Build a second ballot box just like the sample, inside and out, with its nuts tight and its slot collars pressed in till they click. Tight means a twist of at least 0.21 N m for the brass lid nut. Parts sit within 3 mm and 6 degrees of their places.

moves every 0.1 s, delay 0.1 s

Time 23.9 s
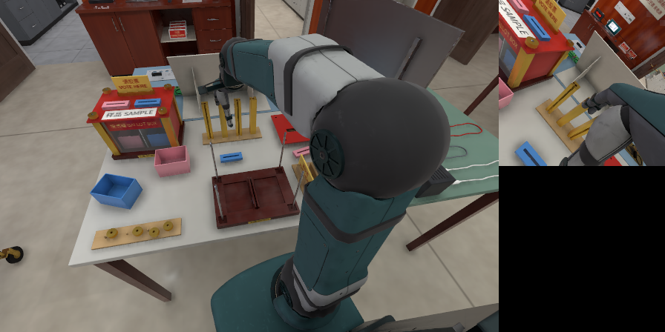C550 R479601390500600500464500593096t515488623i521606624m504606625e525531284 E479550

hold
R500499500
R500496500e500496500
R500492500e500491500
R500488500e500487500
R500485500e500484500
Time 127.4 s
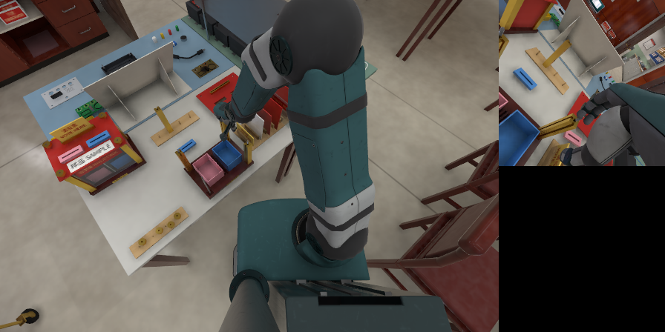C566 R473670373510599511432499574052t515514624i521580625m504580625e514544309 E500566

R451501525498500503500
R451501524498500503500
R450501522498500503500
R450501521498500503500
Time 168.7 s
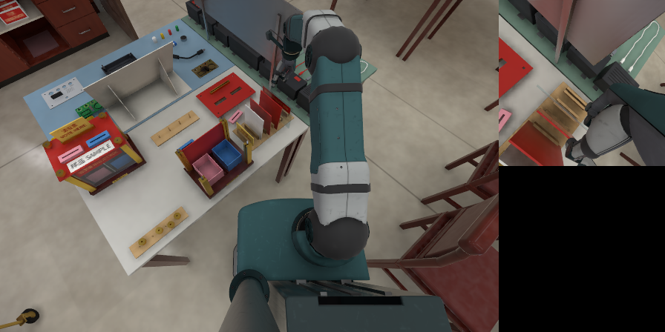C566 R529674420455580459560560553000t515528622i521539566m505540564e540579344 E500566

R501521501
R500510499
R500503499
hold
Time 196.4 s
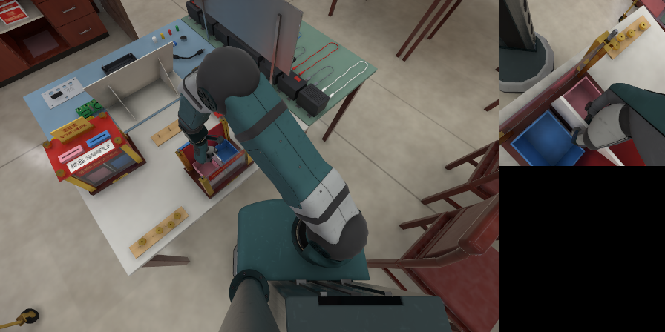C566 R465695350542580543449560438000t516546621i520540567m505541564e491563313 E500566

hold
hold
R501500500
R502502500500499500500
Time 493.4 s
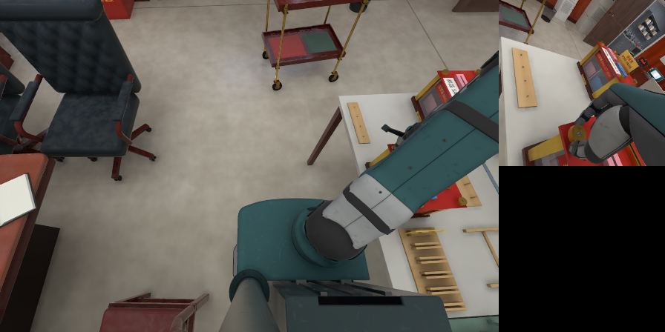C566 R637678351502600499574500567013t513527624i516566626m507544570e586548302 E500566

Rt495498500i504502500
Rt487502500i511498500
Rt484506500i515494500
Rt488508500i511492499
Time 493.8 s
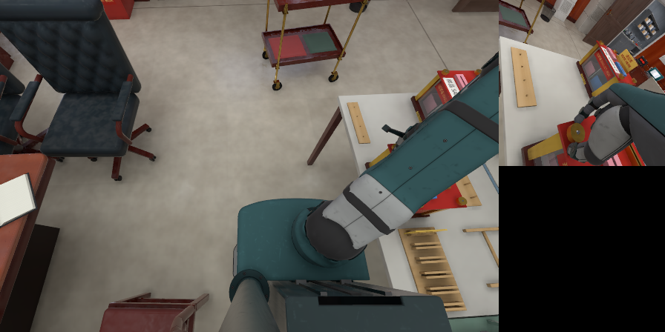C566 R638678350502600499575500566014t504527624i526567626m507544570e586548302 E500566

Rt497510500i503491499
Rt507513499i496488497
Rt512515498i493486496
Rt513509499i493489496
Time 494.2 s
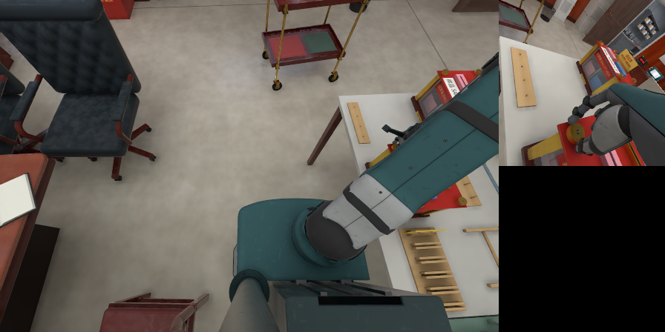C566 R638678350502600499575500566002t501535624i530559625m507544570e586548302 E500566

Rt513509499
Rt513509498
Rt513511497i494489495
Rt513512496i493489495
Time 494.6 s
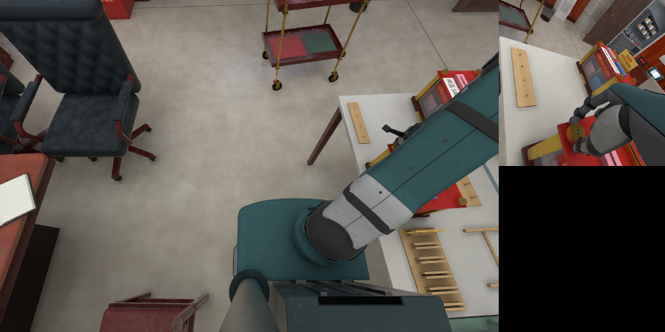C566 R638678350502600499575500567005t504532624i526560625m507544570e586548302 E500566

Rt514513496i493489495
Rt514513495i494488495
Rt514515495i495487495
hold
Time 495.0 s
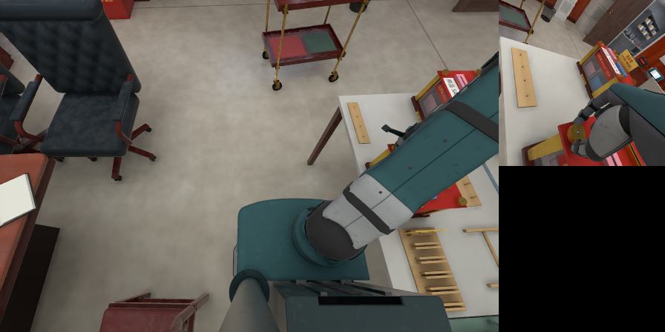C566 R638678351502600499574500567009t507530624i519563625m507544570e586548302 E500566

Rt510499500i497502500
Rt510496500i498505500
Rt509496500i499505500
Rt498497500i502503500
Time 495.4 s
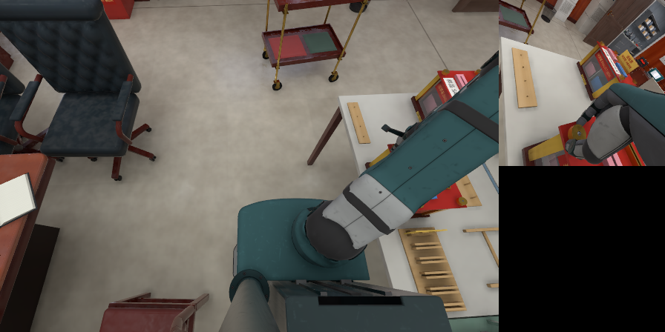C566 R638678351502600499575500567015t516526624i515568625m507544570e586548302 E500566

Rt490500500i509500500
Rt484505500i514495500
Rt485508500i514492500
Rt493509500i507492500
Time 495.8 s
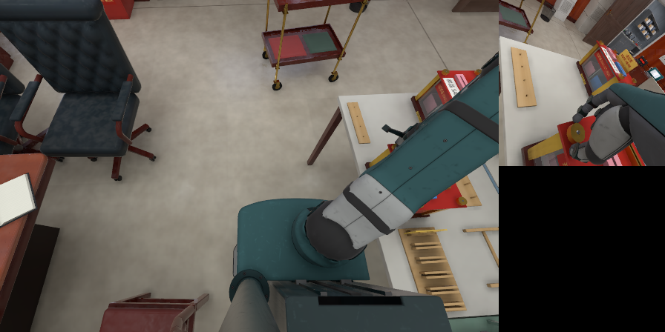C566 R638678350502600499575500566011t501528624i529565625m507544570e586548302 E500566

Rt503511499i498489498
Rt511514498i493486496
Rt512514498i493486495
Rt513509499i494489496
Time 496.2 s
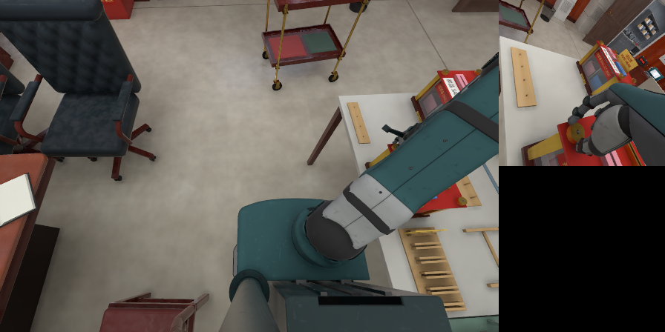C566 R638678350502600499575500566002t501535624i529559625m507544570e586548302 E500566

Rt513509499i493489496
Rt513510498
Rt513511497i492489495
Rt514512496
Rt514513495i493488495
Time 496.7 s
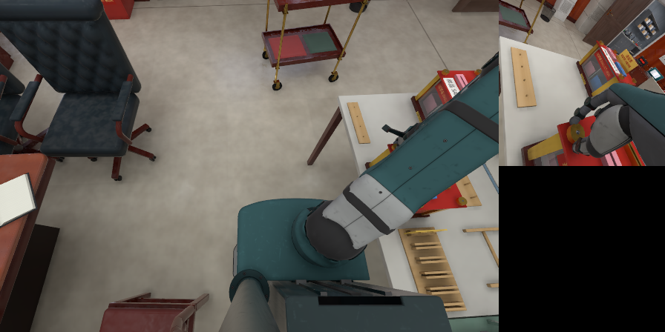C566 R638678350502600499575500567006t505532624i524561625m507544570e586548302 E500566

Rt514514495i495487495
Rt514515495
hold
Rt510498500i497504500
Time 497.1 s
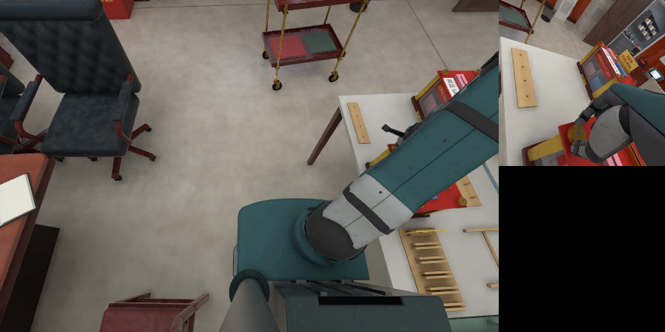C566 R638678351502600499574500567010t507529623i517563625m507544570e586548302 E500566

Rt510495500i497506500
Rt506496500i499505500
Rt494498500i506502500
Rt487503500i513497500
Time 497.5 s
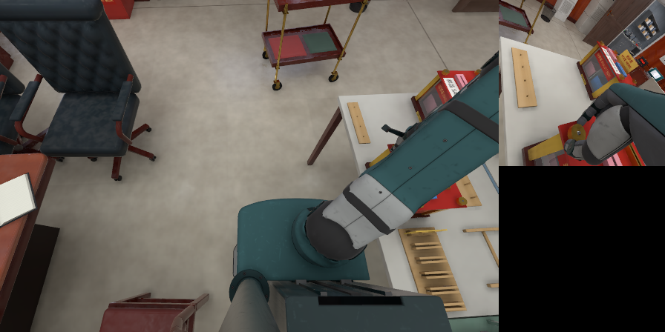C566 R638678350502600499575500567017t515525624i515569625m507544570e586548302 E500566

Rt484507500i515493500
Rt489509500i510492499
Rt499510500i502491499
Rt508513499i495487497
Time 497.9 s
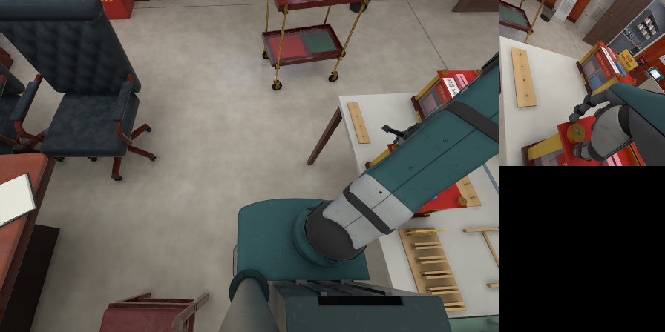C566 R638678350502600499575500566006t499532624i531562625m507544570e586548302 E500566

Rt512514498i492485496
Rt513509499i493489496
Rt513509499
Rt513510498i493489495
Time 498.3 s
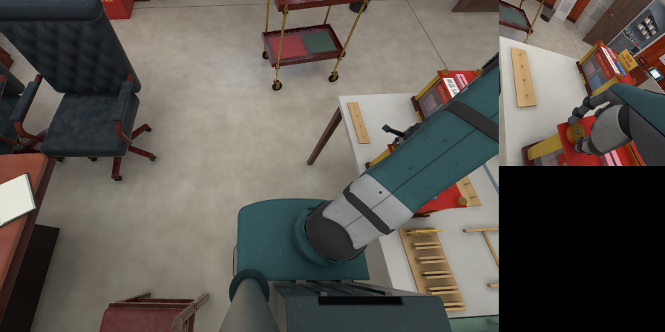C566 R638678350502600499575500566003t503534624i528559625m507544570e586548302 E500566

Rt513511497i493489495
Rt514512496i493489495
Ri494488495
Rt514514495i494488495
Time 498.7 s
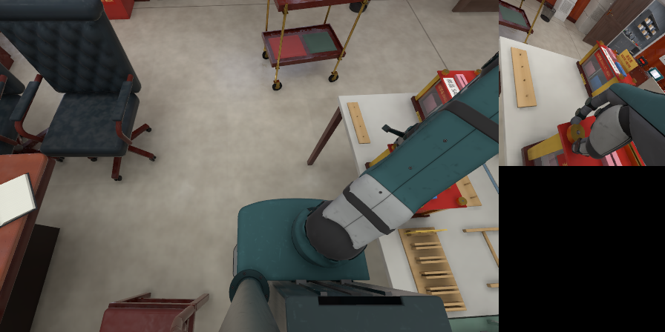C566 R638678350502600499575500567007t506531624i523562625m507544570e586548302 E500566

Rt514515495
hold
Rt510498500i497502500
Rt510496500i497505500
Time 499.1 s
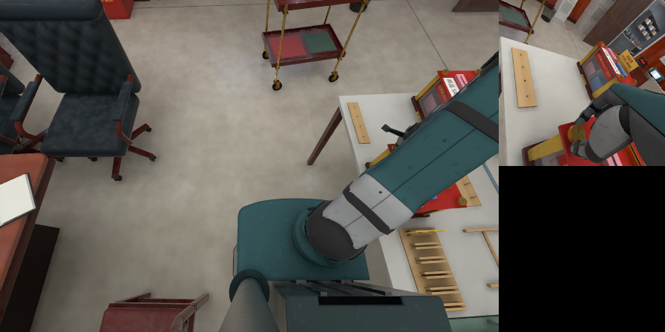C566 R637678351502600499574500567010t507529624i517564625m507544570e586548302 E500566

Rt507496500i497505500
Rt496497500i503503500
Rt489501500i511499500
Rt484505500i515495500
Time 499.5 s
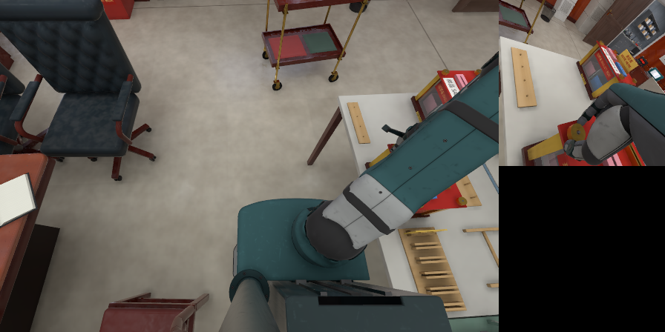C566 R638678350502600499575500567017t513524624i517569625m507544570e586548302 E500566

Rt486508500i513492500
Rt495509500i505491499
Rt505512499i497488497
Rt511515499i492486496
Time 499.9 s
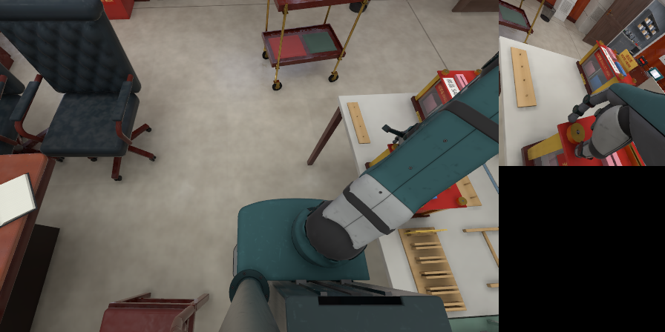C566 R638678350502600499575500566004t499533624i531560625m507544570e586548302 E500566

Rt513510499
Rt513509499
Rt513510498i494489496
Rt513511497i493489495
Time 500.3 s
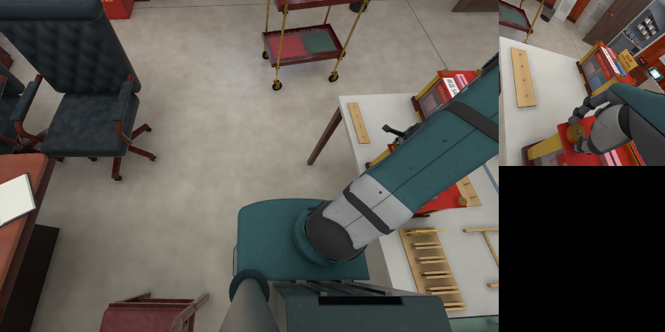C566 R638678350502600499575500566004t503533625i528559626m507544570e586548302 E500566

Rt513512496i493489495
Rt513512496i493488495
Rt514513495i494488495
Rt514514495i495487495
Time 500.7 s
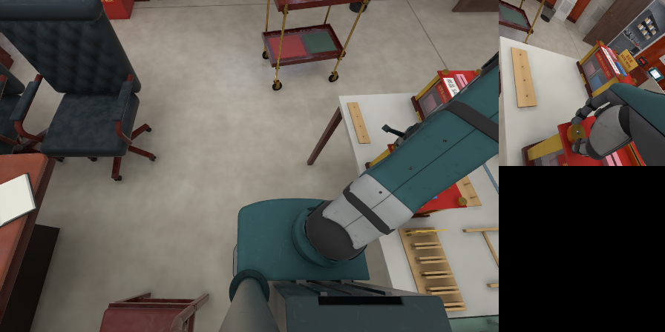C566 R638678350502600499575500567007t506531624i522562625m507544570e586548302 E500566

hold
Rt510515496i499486495
Rt510509498i499493497
Rt510499500i498502499
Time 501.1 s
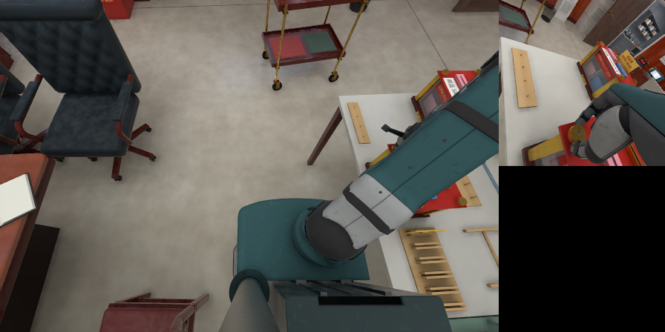C566 R637678351502600499574500567010t507529623i517564625m507544570e586548302 E500566

Rt510495500i498506500
Rt506496500
Rt500497500
hold
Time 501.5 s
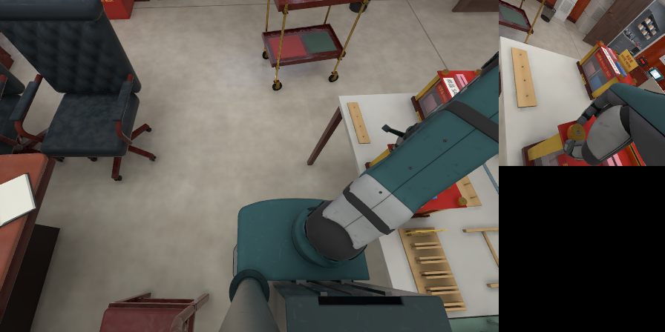C566 R638678350502600499575500567017t516524624i515569625m507544570e586548302 E500566

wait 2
Rm500500502
Rt500500501m499499504
Ri500498500m499500504
Rt500504500i500496500
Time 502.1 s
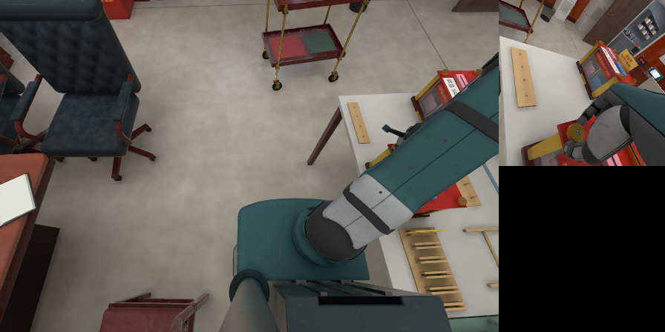C566 R638678350502600499575500566018t515524624i515570625m506543574e586548302 E500566

Rt500505500i500496500
Rt500505500i500495500
Rt500504500i500501500
Rt500503499i501496499
Rt500508498i501490498m500500497
Rt501513496i502485496
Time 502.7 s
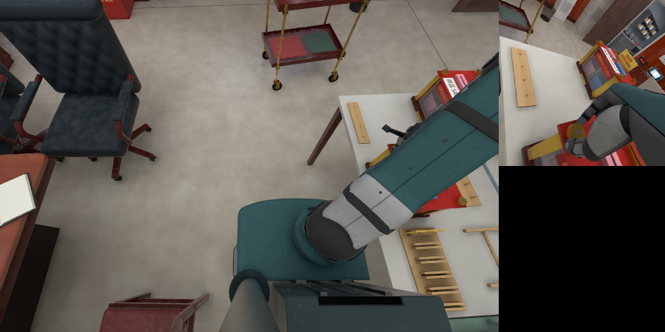C566 R638678350502600499575500566012t516528624i516567625m506544574e586548302 E500566

Rm500500497
Rt501514496i502485496m500500497
Rm500500497
Rt500514496m500500497
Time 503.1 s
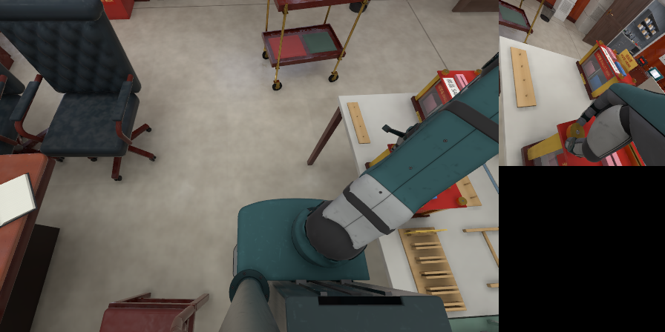C566 R638678350502600499575500566011t516529624i515565625m506544569e586548302 E500566

Rm500500497
hold
Rm500500497
hold
Rm500500497
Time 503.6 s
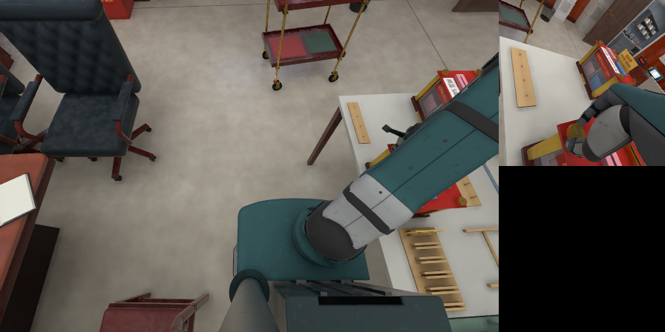C566 R638678350502600499575500566011t516529624i515565625m506544565e586548302 E500566

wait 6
Rt501512497i502489497m500500501
Rt500498500i500502500m500500502
Rt499495500i500505500m500500503
Rt495496500i505503500m500500503
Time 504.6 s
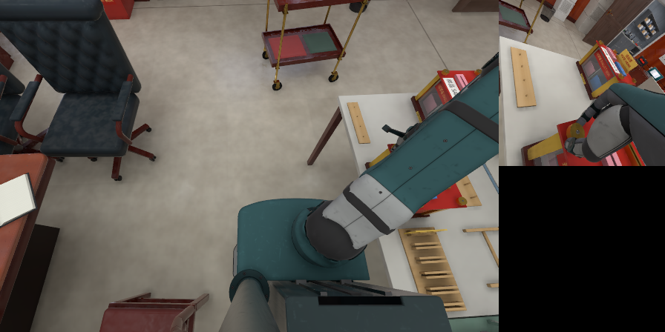C566 R638678350502600499575500566013t516528624i515567626m506544565e586548302 E500566

Rt489500500i511500500
Rt485505500i514495500m500500502
Rt487507500i511493500
Rt496509500i504491499m500500502
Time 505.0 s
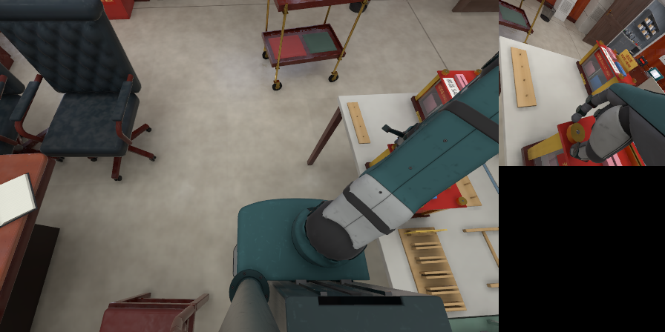C566 R638678350502600499575500566011t501529624i530565626m506544568e586548302 E500566

Rt506513499i497488498
Rt511515498i492485496
Rt513510499i493489497
Rt513510498i494489496
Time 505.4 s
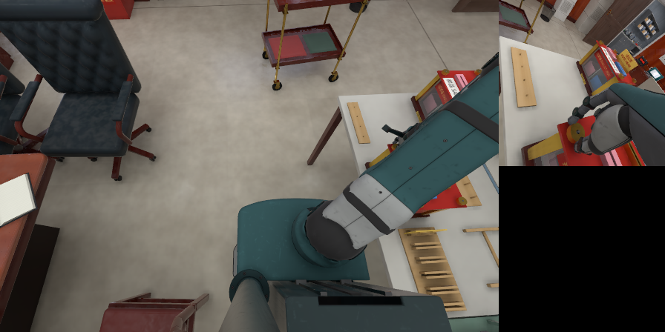C566 R638678350502600499575500566003t502534625i528559626m506544569e586548302 E500566

Rt513510498i494489496m500500501
Rt513511497i494489495
Rt513512496i493489495
Rt514513495i494488494
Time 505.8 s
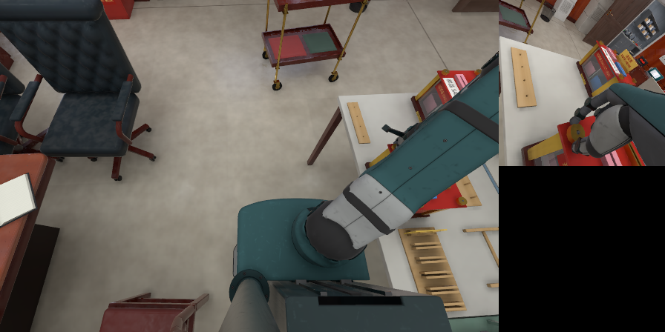C566 R638678350502600499575500567006t505532624i524561626m506544570e586548302 E500566

Rt514514495i494488495
Rt514515495i495487495
hold
Rt510500500i496502500
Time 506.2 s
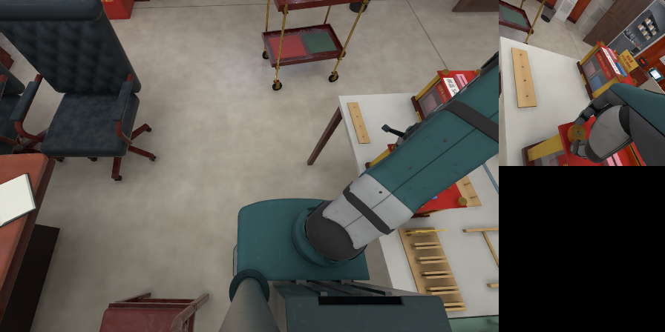C566 R638678351502600499574500567010t507529624i517563625m506544570e586548302 E500566

Rt511497500i498505500
Rt509496500i498506500
Rt499497500i501503500
Rt491499500i508500500
